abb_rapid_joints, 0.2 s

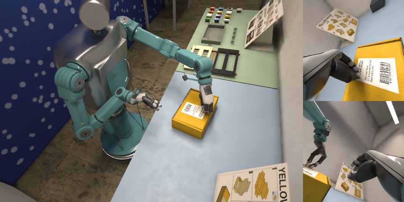R joints 5 19 -54 132 91 71 -101, 434 -129 926, 89 -15 -42, 38 -23 89, 23, tips 15 39 124, 21 82 128, 5 72 126. L joints 78 2 -51 56 57 -69 -13, 647 -22 875, -2 2 -100, -60 80 3, 6, tips 15 -36 125, 21 -57 125, 4 -57 125. Torso joints 227. Base. Camera 688 -598 1590, -33 57 -75, 91 39 -11
T_ROB_R: MoveAbsJ [4.6,19.0,-54.0,132.2,91.1,70.6,-101.5], vmax, fine, tool0;
T_ROB_R: g_MoveTo 23.2;
T_ROB_R: Set_thumb [15.0,38.7,124.4];
T_ROB_R: Set_index [21.5,81.6,128.3];
T_ROB_R: Set_middle [4.5,72.1,125.8];
T_ROB_L: MoveAbsJ [78.3,1.9,-51.5,55.6,56.6,-69.4,-13.3], vmax, fine, tool0;
T_ROB_L: g_MoveTo 6.4;
T_ROB_L: Set_thumb [15.2,-35.7,124.7];
T_ROB_L: Set_index [21.0,-56.8,125.4];
T_ROB_L: Set_middle [4.1,-57.4,125.3];
Set_torso [227.4];
Set_base [0.0,0.0,0.0];

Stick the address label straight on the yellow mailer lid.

T_ROB_R: Set_thumb [15.1,39.0,124.1];
T_ROB_R: Set_index [21.5,81.9,128.3];
T_ROB_R: Set_middle [4.6,71.4,125.9];
T_ROB_L: MoveAbsJ [78.0,1.8,-51.5,55.4,56.5,-69.1,-13.5], vmax, fine, tool0;
T_ROB_L: g_MoveTo 6.2;
T_ROB_L: Set_thumb [15.2,-35.8,124.8];
T_ROB_L: Set_index [21.8,-57.1,125.5];
T_ROB_L: Set_middle [4.1,-57.0,125.5];
